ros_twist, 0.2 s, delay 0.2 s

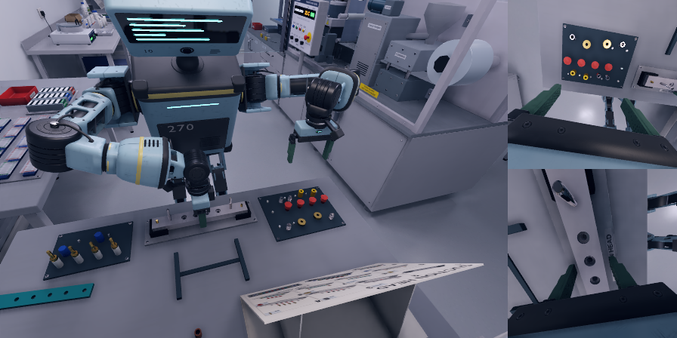R 419 -31 34, 0 0 -100, -100 1 0, 59. L 418 318 211, -1 0 -100, -8 -100 0, 110. Base. Camera 947 -57 657, -73 27 -63, 30 95 6

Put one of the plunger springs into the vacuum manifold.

right_twist: {linear: {x: -0.008, y: -0.111, z: 0.189}, angular: {x: 0.01, y: -0.01, z: 0.62}}
right_gripper: {position: 0.110}
left_twist: {linear: {x: 0.001, y: 0.000, z: -0.002}, angular: {x: 0.00, y: 0.00, z: 0.00}}
left_gripper: {position: 0.046}
cmd_vel: {linear: {x: 0.000, y: 0.000}, angular: {z: 0.00}}
